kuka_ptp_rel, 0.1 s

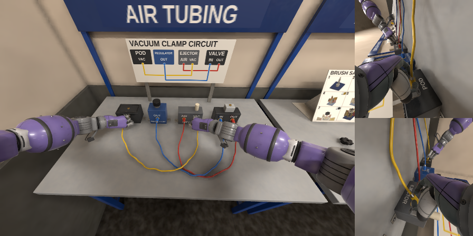R joints 70 43 -84 88 17 -8 -22, 592 -94 49, 86 1 -52, -2 100 -1, 2, tips 17 35 105, 20 58 108, 7 45 62, -10 43 55. L joints 81 57 -100 67 7 30 -8, 599 307 47, 86 -5 -51, 8 100 4, 3, tips 20 -33 107, 20 -57 107, 6 -45 62, -10 -43 55. Torso joints 497. Base. Head 2 45. Camera 129 3 543, 70 2 -71, 3 -100 0

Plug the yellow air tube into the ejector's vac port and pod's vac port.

R: GRIP(0.0)
L: GRIP(0.0)
